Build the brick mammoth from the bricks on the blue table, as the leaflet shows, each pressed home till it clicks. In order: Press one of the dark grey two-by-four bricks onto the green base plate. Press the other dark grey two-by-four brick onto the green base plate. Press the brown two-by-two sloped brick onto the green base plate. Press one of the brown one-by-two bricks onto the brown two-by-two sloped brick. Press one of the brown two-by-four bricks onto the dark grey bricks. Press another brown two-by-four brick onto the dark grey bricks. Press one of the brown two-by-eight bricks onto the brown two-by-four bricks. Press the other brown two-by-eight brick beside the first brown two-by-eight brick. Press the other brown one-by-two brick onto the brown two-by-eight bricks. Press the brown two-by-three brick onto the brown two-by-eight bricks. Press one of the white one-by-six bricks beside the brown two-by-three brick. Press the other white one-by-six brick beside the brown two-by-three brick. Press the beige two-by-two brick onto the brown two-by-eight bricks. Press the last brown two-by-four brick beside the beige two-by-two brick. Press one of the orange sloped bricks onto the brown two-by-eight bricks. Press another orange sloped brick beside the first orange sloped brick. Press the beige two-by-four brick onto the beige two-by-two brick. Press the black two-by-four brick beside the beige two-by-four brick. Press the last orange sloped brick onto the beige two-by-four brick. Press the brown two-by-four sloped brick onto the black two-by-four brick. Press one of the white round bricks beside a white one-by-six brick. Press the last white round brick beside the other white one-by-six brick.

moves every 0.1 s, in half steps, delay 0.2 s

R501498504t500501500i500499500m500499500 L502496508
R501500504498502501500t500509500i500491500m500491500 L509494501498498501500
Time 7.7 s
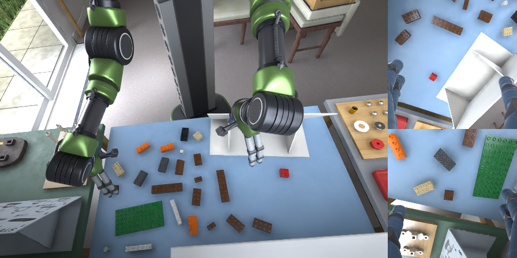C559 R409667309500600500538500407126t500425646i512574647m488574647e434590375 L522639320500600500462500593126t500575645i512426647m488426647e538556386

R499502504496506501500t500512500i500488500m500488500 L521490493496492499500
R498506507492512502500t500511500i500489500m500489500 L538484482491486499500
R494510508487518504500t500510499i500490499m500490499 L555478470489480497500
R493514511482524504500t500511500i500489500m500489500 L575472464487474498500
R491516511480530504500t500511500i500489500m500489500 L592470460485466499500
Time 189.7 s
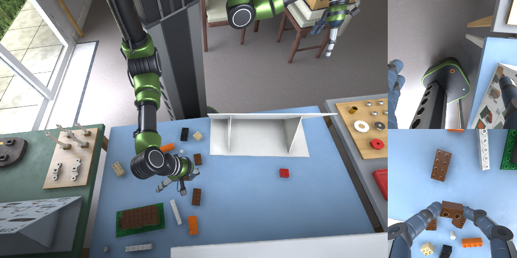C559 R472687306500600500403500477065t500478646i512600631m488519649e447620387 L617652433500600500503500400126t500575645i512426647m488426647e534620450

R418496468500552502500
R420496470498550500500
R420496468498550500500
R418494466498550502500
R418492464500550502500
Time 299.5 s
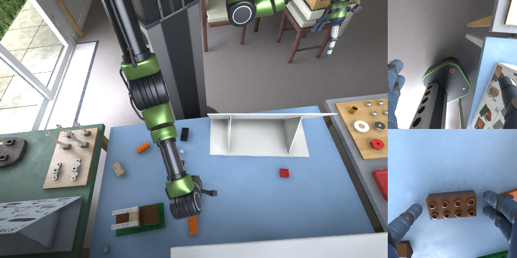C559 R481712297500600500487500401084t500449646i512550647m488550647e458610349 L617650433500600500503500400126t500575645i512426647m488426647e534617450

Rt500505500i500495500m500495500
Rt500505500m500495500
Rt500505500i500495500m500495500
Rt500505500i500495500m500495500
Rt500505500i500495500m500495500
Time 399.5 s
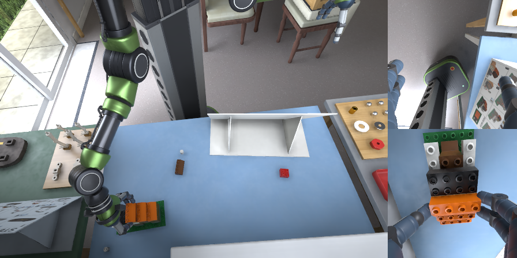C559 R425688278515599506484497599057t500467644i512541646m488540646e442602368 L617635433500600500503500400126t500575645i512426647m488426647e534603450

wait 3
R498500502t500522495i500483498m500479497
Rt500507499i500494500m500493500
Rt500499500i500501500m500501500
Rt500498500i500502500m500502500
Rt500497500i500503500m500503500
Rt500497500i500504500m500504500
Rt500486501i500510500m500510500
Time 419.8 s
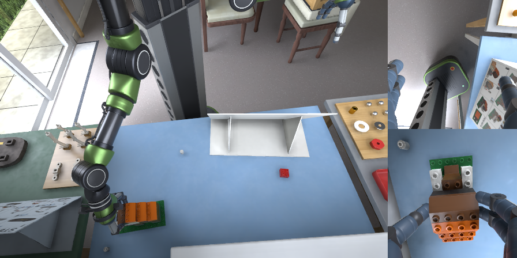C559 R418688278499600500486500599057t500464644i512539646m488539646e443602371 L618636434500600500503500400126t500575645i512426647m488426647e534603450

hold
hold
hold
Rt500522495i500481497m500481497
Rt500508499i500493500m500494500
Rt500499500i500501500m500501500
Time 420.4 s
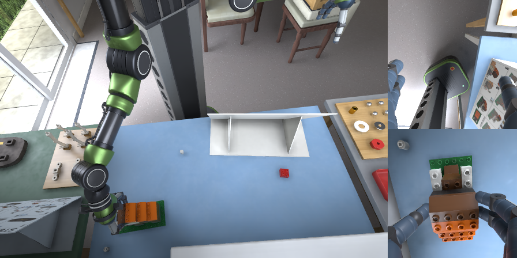C559 R418688278499600500486500599058t500464645i512539646m488539646e443602372 L617635433500600500503500400126t500575645i512426647m488426647e534603450

Rt500498500i500502500m500502500
Rt500497500i500503500m500503500
Rt500497500i500504500m500504500
Rt500489500i500508500m500508500
R498498502t500490501i500506500m500506500
Rt500493501
hold
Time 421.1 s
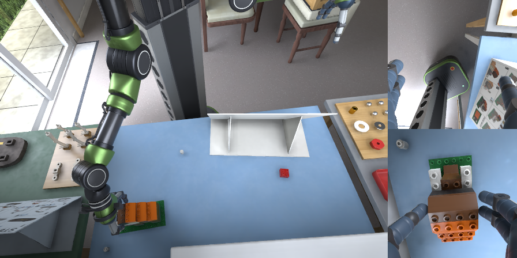C559 R418688279499600500486500599073t500455645i512545646m488545646e443602372 L617635433500600500503500400126t500575645i512426647m488426647e534603450

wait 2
R498492500
R498484500
R500474502
R500466506500498500500
R505454510500496500500
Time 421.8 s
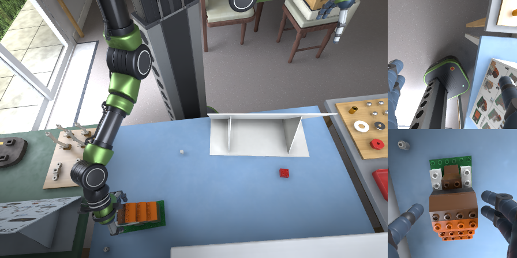C559 R418687278499600500486500599080t500451646i512547646m488547646e443602372 L617635433500600500503500400126t500575645i512426647m488426647e534603450

R509446516500490500500
R519446527500480500500
R528452541500470500500
R537466552500460500500
R541480560500456500500
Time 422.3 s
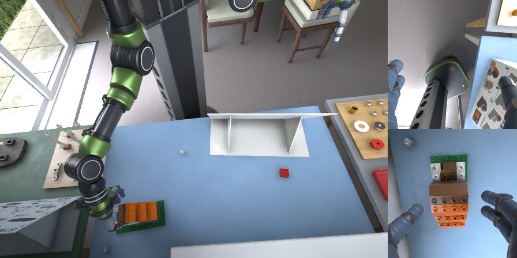C559 R420678281499600500480500598080t500451646i512547646m488547646e445603377 L617635433500600500503500400126t500575645i512426647m488426647e534603450

R545490564500452498500
R545496564500452498500
R543502564500452498500
R541506564500452498500
R539510562500450498500
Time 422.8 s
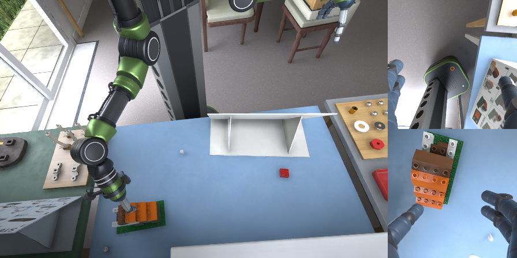C559 R428675293499600500451500587080t500451646i512547646m488547646e449603387 L617635433500600500503500400126t500575645i512426647m488426647e534603450

R539512562500450500500
R541516560500450500500
R543520558500452500500
R541522558502452498500
R537522558502452498500
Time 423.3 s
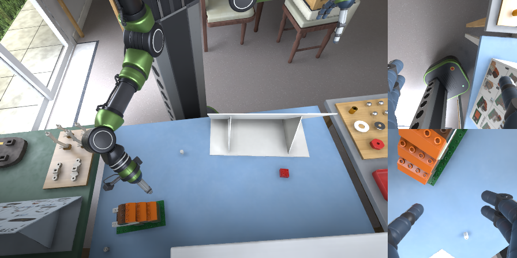C559 R436677305499600499425500566080t500451646i512547646m488547646e452602395 L617635433500600500503500400126t500575645i512426647m488426647e534603450

R535524558502452498500
R535524556500452500500
R535524556500450500500
R535524554500450500500
R535526554500452498500
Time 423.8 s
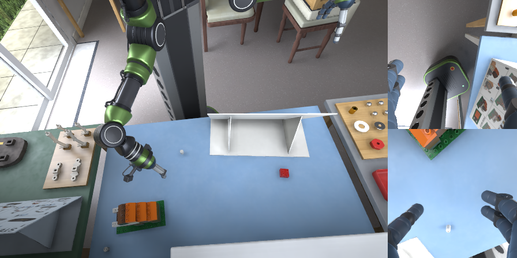C559 R443681314499600499409500541080t500451646i512547646m488547646e453602401 L617635433500600500503500400126t500575645i512426647m488426647e534603450

R537528556502452498500
R539528556502452498500
R539526556502452500500
R537524556500452500500
R535522558500450500500
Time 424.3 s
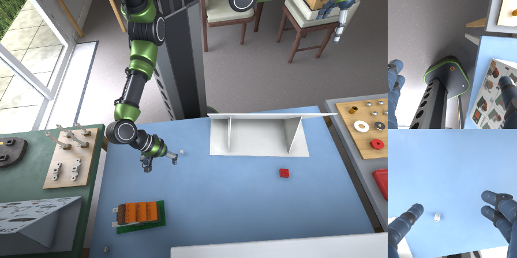C559 R451687326500600499400500506080t500451646i512547646m488547646e453601405 L617635433500600500503500400126t500575645i512426647m488426647e534603450

R535522558500450500500
R535524556500450498500
R537526554502452498500
R535530552502452498500
R535536548502456500500
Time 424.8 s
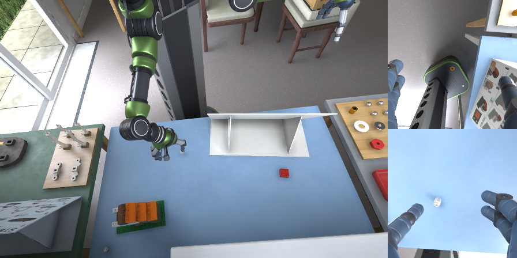C559 R458691336499600499403499476080t500451646i512547646m488547646e451599410 L617635433500600500503500400126t500575645i512426647m488426647e534603450

R532542542500460500500
R526546533500470500500
R519546523500478500500
R511542513
R504536508500492498500
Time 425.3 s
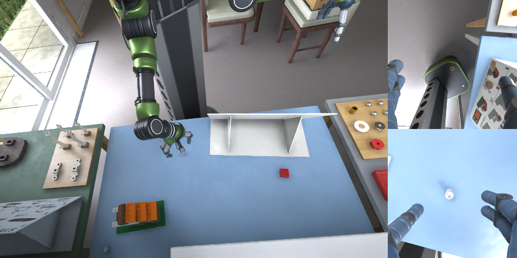C559 R465698345499600500414499449080t500451646i512547646m488547646e447599411 L617635433500600500503500400126t500575645i512426647m488426647e534603450

hold
R500512502
R500504500500500500500
hold
hold
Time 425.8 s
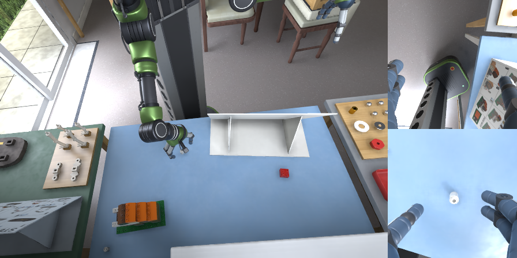C559 R466705347500600500417500443080t500451646i512547646m488547646e446600408 L617635433500600500503500400126t500575645i512426647m488426647e534603450

hold
R498500502t500504500i500495500m500495500
R496504502t500512500i500487500m500488500
R496508502t500512500m500488500
R496510502t500512500i500488500m500488500
R496510500t500512500i500488500m500488500
R496512500t500505500i500497500m500497500
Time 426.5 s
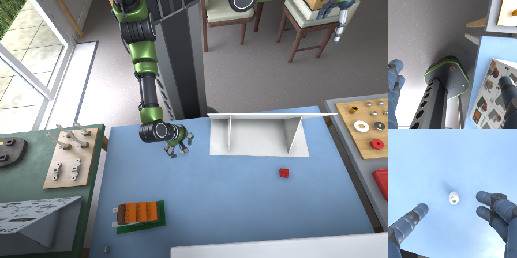C559 R466705347500600500417500444062t500460646i512538646m488539646e446600408 L617635433500600500503500400126t500575645i512426647m488426647e534603450

R496512502t500508498i500494499m500494499
R498514502t500503500i500497500m500497500
R498512500t500504500i500496500m500495500
R498512500t500503500m500498500
R498512500t500515496i500489498m500489498
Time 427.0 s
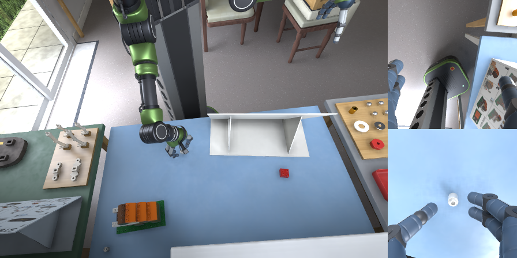C559 R466708347500600500417500444040t500472645i512528646m488529646e446601406 L617635433500600500503500400126t500575645i512426647m488426647e534603450

R498514500t500503500i500498500m500498500
R498514498t500509497i500492498m500492498
R498514500t500493502i500504501m500503501
R498512502m500503501
R500510502
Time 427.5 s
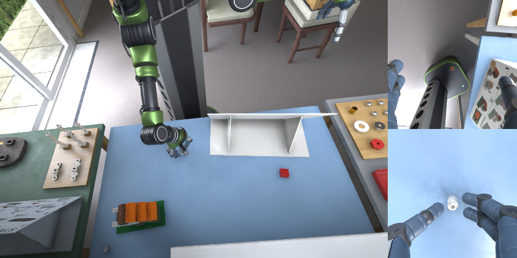C559 R466711347500600500417500444025t500480644i512521646m488522646e446601404 L617635433500600500503500400126t500575645i512426647m488426647e534603450

hold
hold
hold
hold
Rt500505500i500496500m500495500
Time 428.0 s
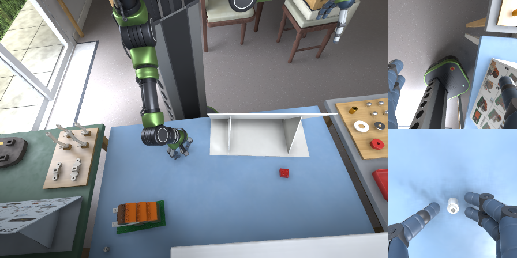C559 R466712347500600500417500444033t500474645i512525646m488524646e446601403 L617635433500600500503500400126t500575645i512426647m488426647e534603450

hold
Ri500496500
Rt500505500i500496500m500495500
Rt500504500i500496500m500495500
Rt500504500i500496500m500495500
Rt500505500i500496500m500495500
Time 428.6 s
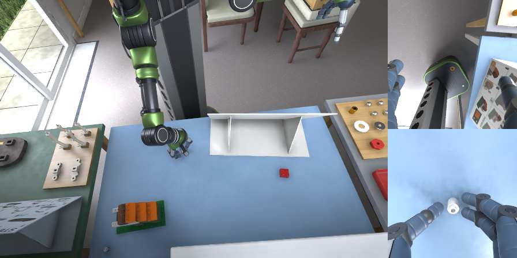C559 R466712347500600500417500444022t500480645i512520646m488518647e446601403 L617635433500600500503500400126t500575645i512426647m488426647e534603450

Ri500496500m500495500
Rt500505500i500496500m500495500
Rt500505500i500496500m500495500
Rt500505500i500496500m500495500
Rt500499500i500495500m500500499
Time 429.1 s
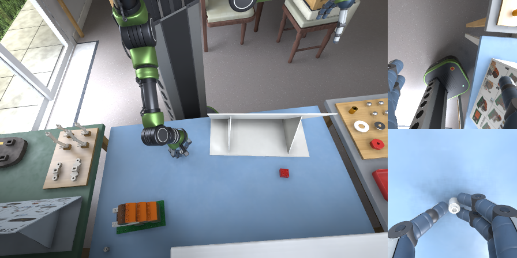C559 R466712347500600500417500444009t500487645i512514646m488512647e446601403 L617635433500600500503500400126t500575645i512426647m488426647e534603450

Rt500503499i500498500m500498499
Rt500505497i500498498m500496498
Rt500505498i500499499m500497499
Ri500498499m500497499
Ri500497499
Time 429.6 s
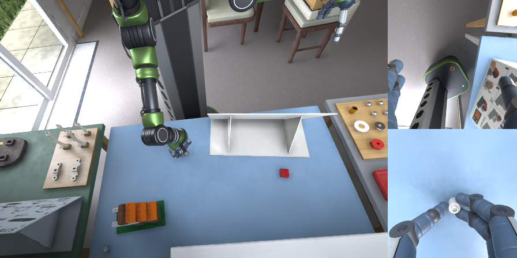C559 R466712347500600500417500444007t500488645i512513647m488510646e446601403 L617635433500600500503500400126t500575645i512426647m488426647e534603450

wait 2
R498490500
R498480500
R498472502
R498464502
R496454498500502500500
